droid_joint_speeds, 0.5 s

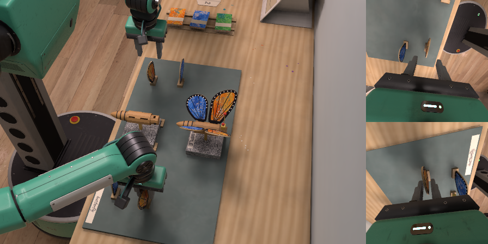R joints 74 68 -81 114 -95 85 -49, 508 -355 72, -1 6 -100, -100 -6 0, 20. L joints 89 28 -87 128 92 -96 14, 391 64 147, 0 6 -100, -100 -6 0, 50. Torso joints 581. Camera 738 -798 1015, -17 58 -80, 97 26 -1

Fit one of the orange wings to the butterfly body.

[-0.02, 0.00, -0.01, 0.00, -0.01, -0.02, 0.00, 1.00, 0.00, 0.00, 0.00, 0.00, 0.00, 0.00, 0.00, 0.54, 0.000]
